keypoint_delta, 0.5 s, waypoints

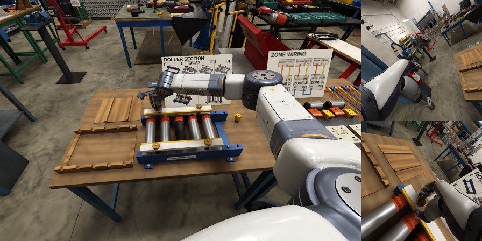R -120 525 585, 1 100 0, -53 1 85, 39, tips 15 19 124, 23 74 126, 6 73 125, -10 40 66, -21 39 60. L -530 174 88, -19 91 38, 41 42 -81, 96, tips 15 12 123, 21 -106 124, 4 -106 125, -13 -107 122, -28 -104 102. Base. Camera 658, 0 72 69, 100 0 0

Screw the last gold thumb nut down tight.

R500498502528500533469499468t500500500i500500500m500500500r500500500l500500500 L500500500 B500500500
